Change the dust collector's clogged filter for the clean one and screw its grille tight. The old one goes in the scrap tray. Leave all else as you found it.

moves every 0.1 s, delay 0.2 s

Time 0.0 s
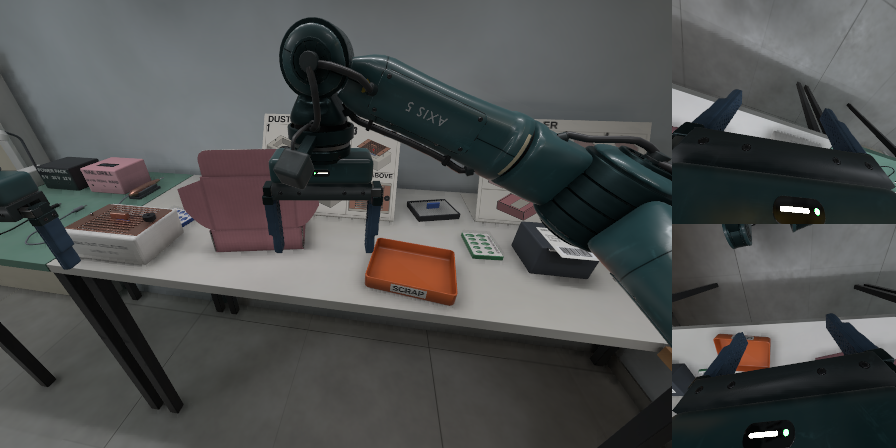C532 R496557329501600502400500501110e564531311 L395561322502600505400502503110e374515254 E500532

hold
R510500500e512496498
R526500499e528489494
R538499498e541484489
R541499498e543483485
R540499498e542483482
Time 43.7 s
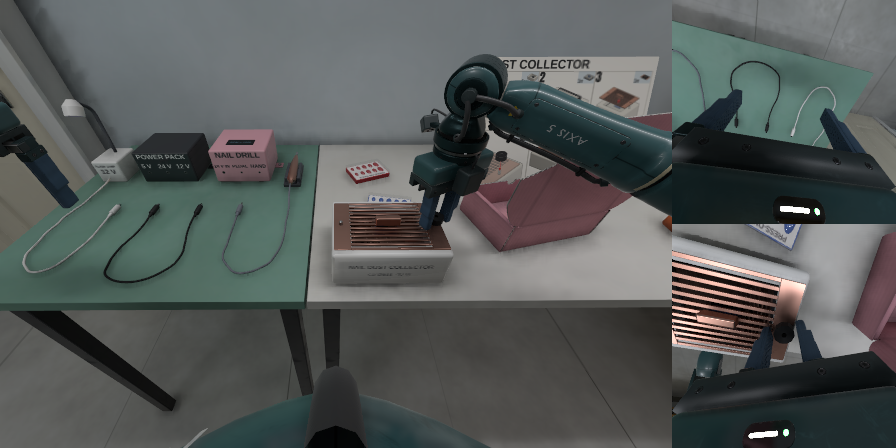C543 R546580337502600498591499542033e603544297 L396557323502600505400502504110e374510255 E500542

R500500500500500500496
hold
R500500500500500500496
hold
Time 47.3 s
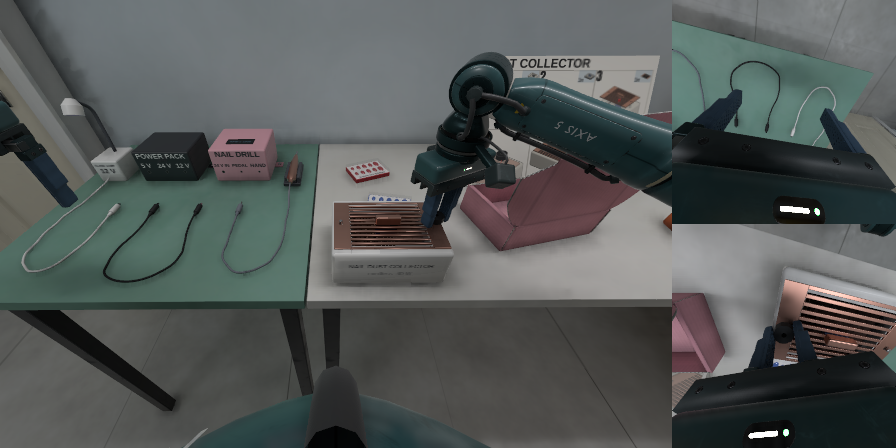C543 R543579341499600502409500457026e604542296 L396556323502600505400502504110e374510255 E500542

R500500500500500500515
hold
hold
hold
hold
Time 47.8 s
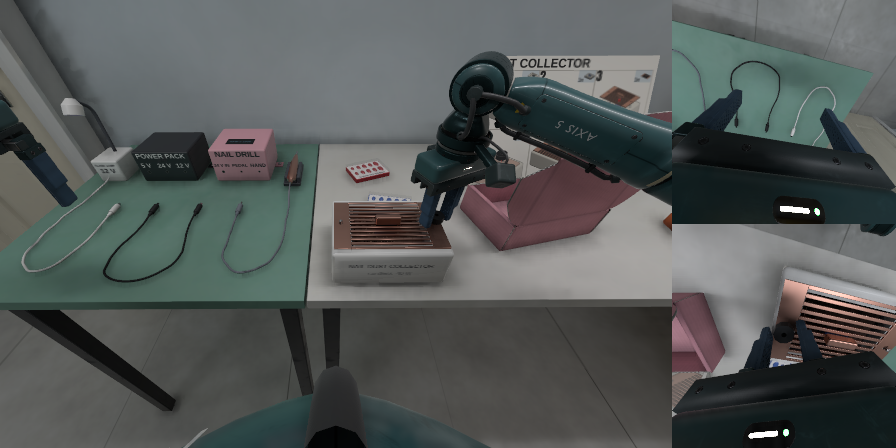C543 R543579341499600503409500457039e605542296 L396556323502600505400502504110e374510255 E500542

hold
R500500500500513500500
R500500500500537500500
R500500499500555500500
R500500500500561500500
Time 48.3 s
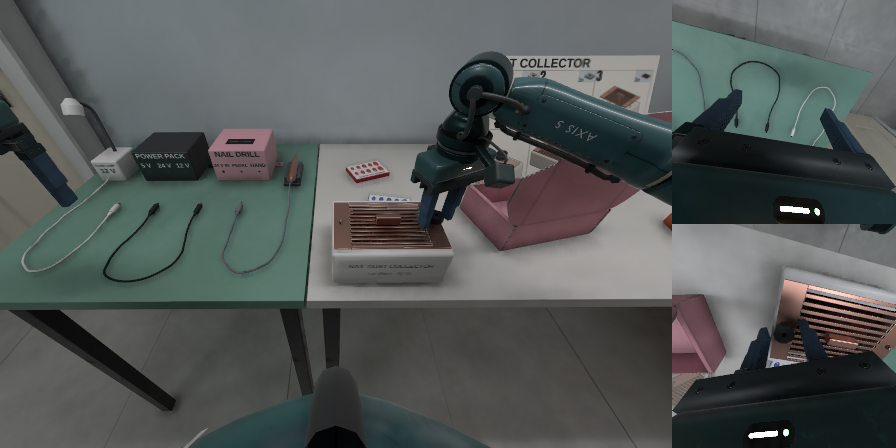C543 R544579341499600503404500470041e604542296 L396556323502600505400502504110e374510255 E500542

R500500500500561500500
R500500500501561501500
R500500500501561501500
R500500500500561500500
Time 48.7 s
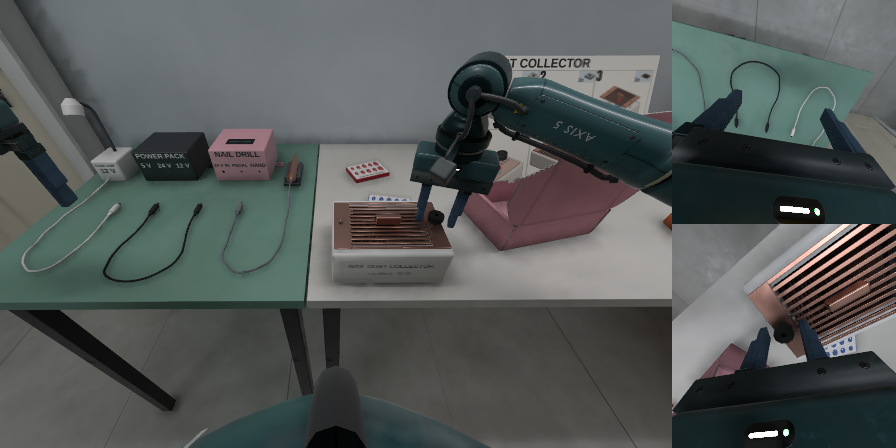C543 R546579341501600502411500545041e604542296 L396556323502600505400502504110e374510255 E500542

R500500500500561500500
R500500500500562500500
R501500500501562501500
R500500500501561500500
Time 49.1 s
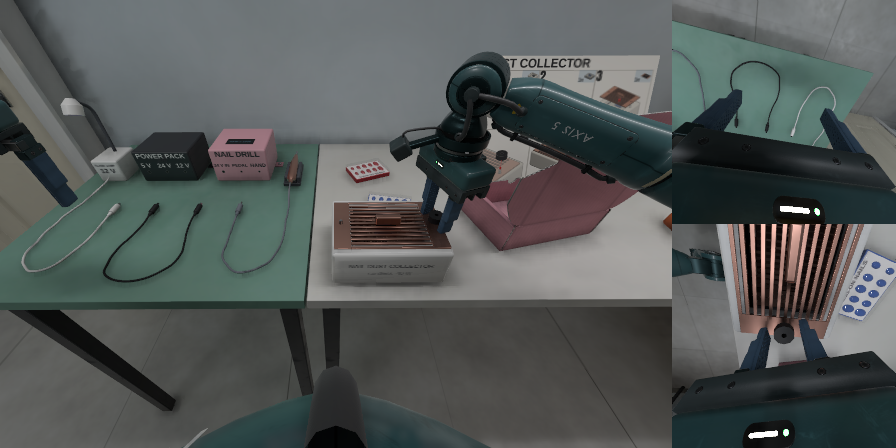C543 R547579339503600501479499598041e604542296 L396556323502600505400502504110e374510255 E500542

R500500500500561500500
R500500500500561500500
R500500500500548500500
R500500500500524500500
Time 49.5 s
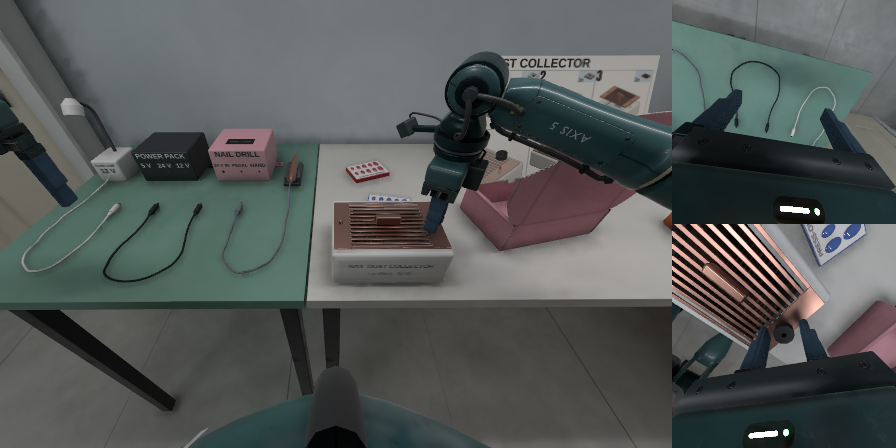C543 R547579337503600499564499577041e603543297 L396556323502600505400502504110e374510255 E500542

R500500500500507500500
hold
hold
hold
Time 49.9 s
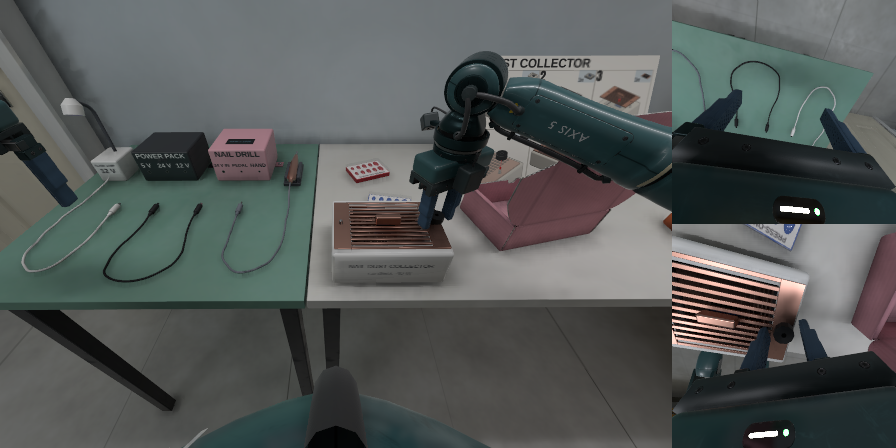C543 R546579337502600498591499542041e603543297 L396556323502600505400502504110e374510255 E500542

R500500500500499500496
hold
R500500500500500500496
hold
R500500500500500500496
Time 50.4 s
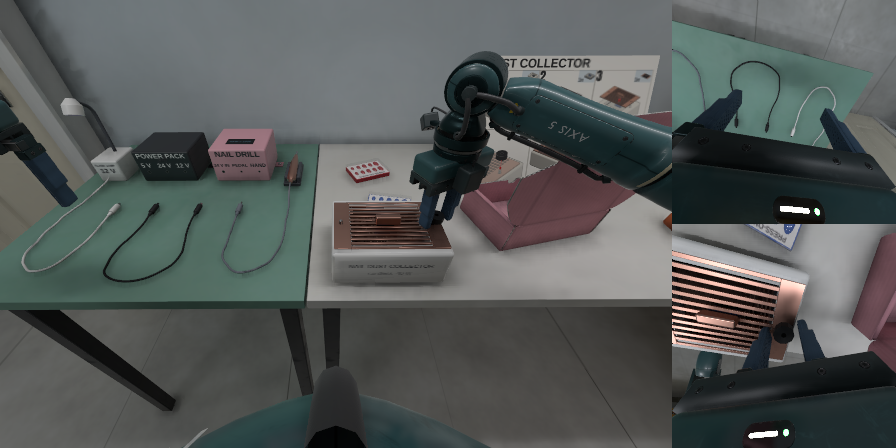C543 R546579337502600498590499543037e603543297 L396556323502600505400502504110e374510255 E500542

hold
R500500500500500500496
hold
R500500500500500500496
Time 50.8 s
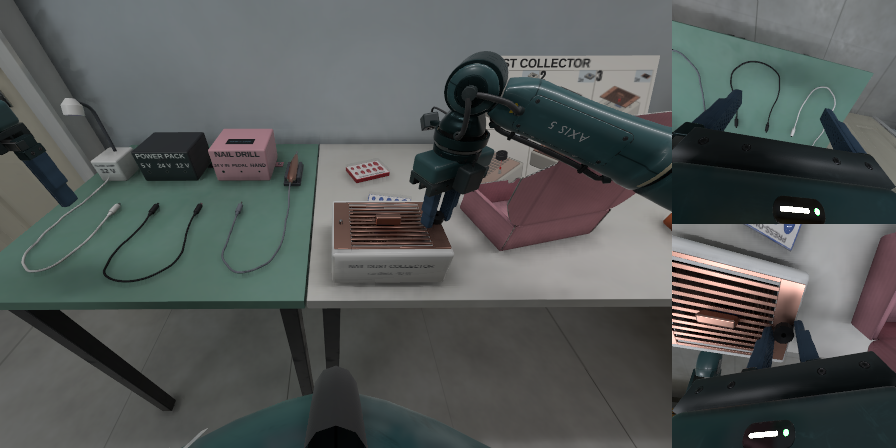C543 R546579337502600498590499543029e603543297 L396556323502600505400502504110e374510255 E500542

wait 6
R500500500500493500500
R500500500500483500500
R500500500500485500500
R500500500500493500500
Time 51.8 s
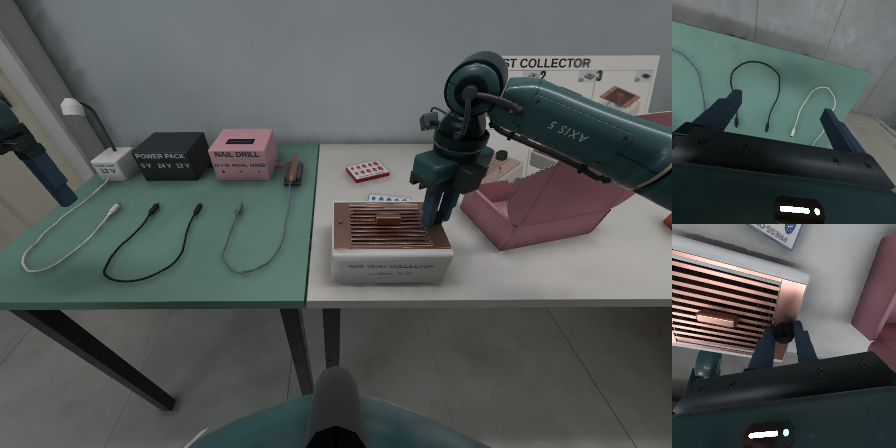C543 R546579337502600498589499546026e603543297 L396556323502600505400502504110e374510255 E500542

hold
hold
R500499500
R500498500e501493500
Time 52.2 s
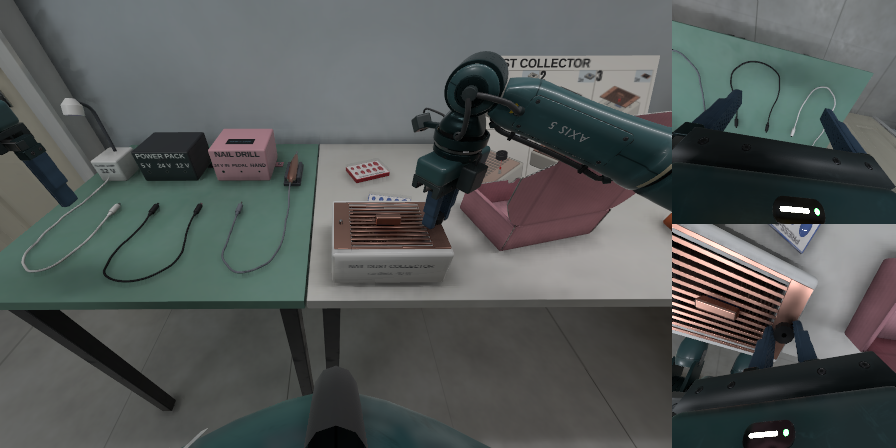C543 R546579337502600499582499558026e603543297 L396556323502600505400502504110e374510255 E500542

hold
hold
hold
hold
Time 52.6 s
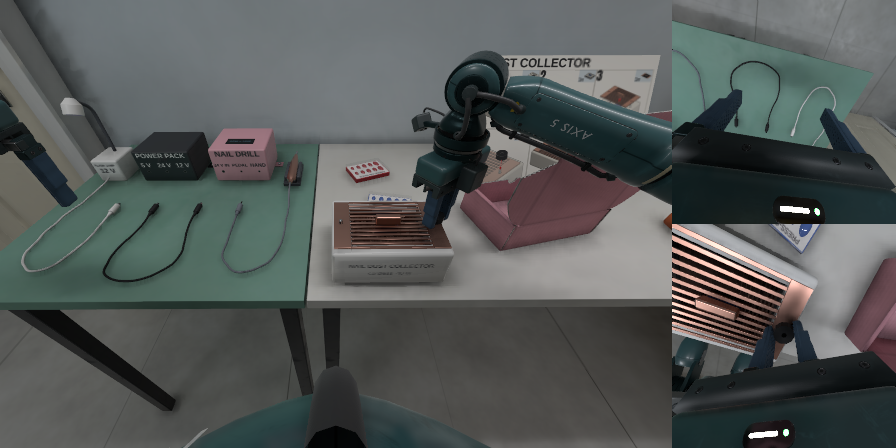C543 R546579337502600498582499558026e604541297 L396556323502600505400502504110e374510255 E500542

hold
hold
R500498500500500500515
hold
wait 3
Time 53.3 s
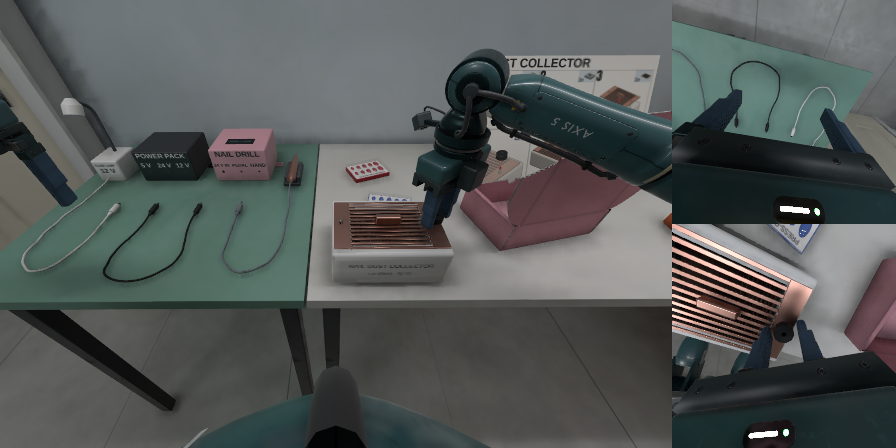C543 R546578337502600499582499558039e604541297 L396556323502600505400502504110e374510255 E500542

hold
R500501500500500500496
hold
R500500500500500500496
hold
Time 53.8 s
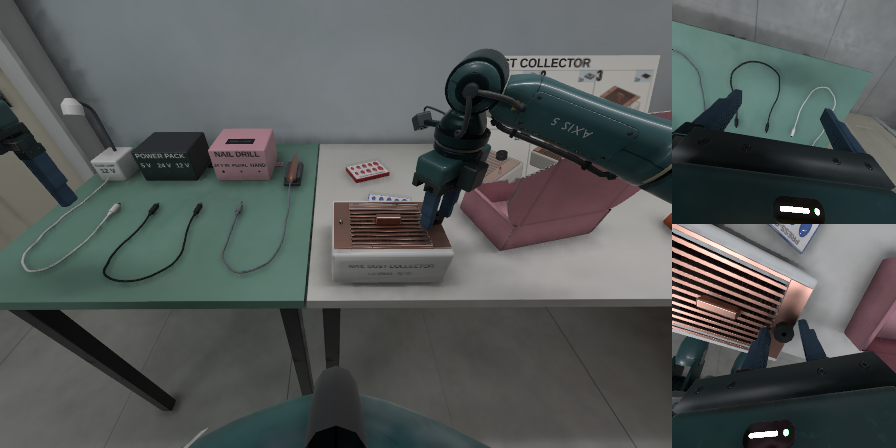C543 R546579337502600498582499558037e604541297 L396556323502600505400502504110e374510255 E500542

R500500500500500500496
hold
R500500500500500500496
hold
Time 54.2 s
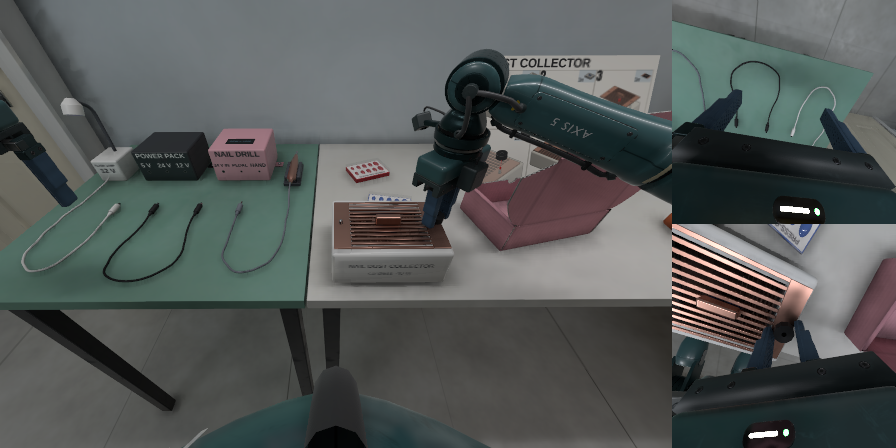C543 R546579337502600498582499558029e604541297 L396556323502600505400502504110e374510255 E500542

R500500500500500500496
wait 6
R500500500500496500500
R500500500500488500500
R500500500500481500500
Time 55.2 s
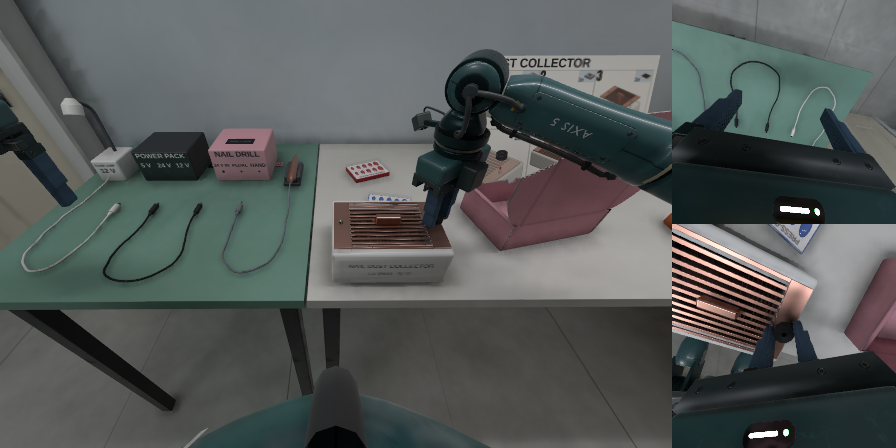C543 R546579337502600498582499558026e604541297 L396556323502600505400502504110e374510255 E500542

R500500500500479500500
R500500500499479500500
R500500500499479500500
R500500500499479500500
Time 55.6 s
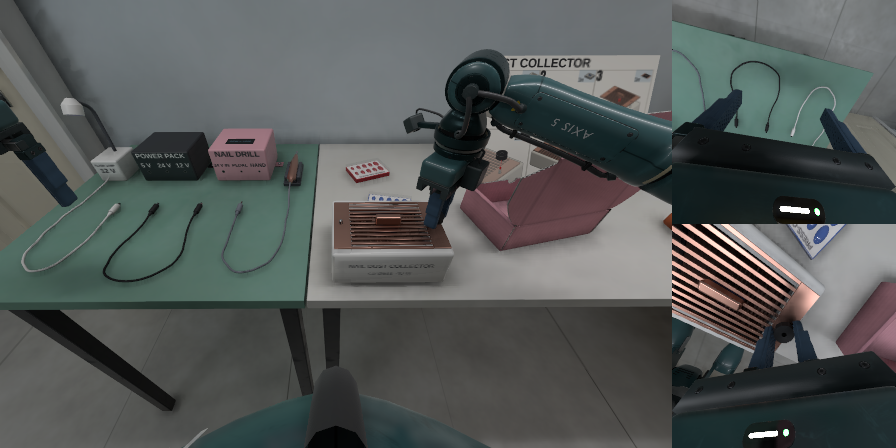C543 R547579337503600499566499575026e604541297 L396556323502600505400502504110e374510255 E500542

R500500500500479500500
R500500500500479500500
R500500500499479500500
R500500500499479500500
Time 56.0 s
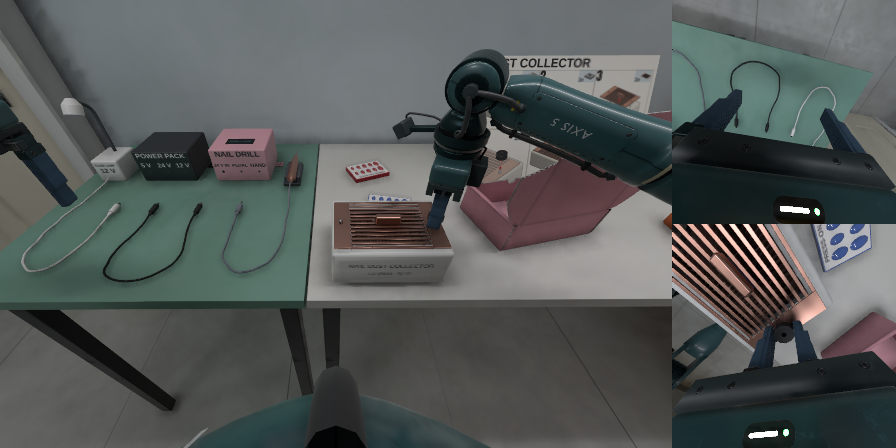C543 R547579338503600499536499593026e604541297 L396556323502600505400502504110e374510255 E500542

R500500500499479500500
R500500500500479500500
R500500500500480500500
R500500500499487500500
